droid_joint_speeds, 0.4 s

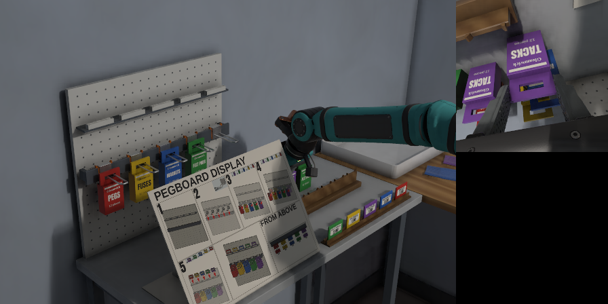R joints -3 1 106 3 43 -6, 767 42 923, 49 6 -87, -12 99 0, 54. Camera -416 1041 1672, 75 -53 -40, -57 -82 0

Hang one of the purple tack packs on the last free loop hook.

[0.00, -0.03, -0.32, -0.02, 0.35, 0.03, 0.58]
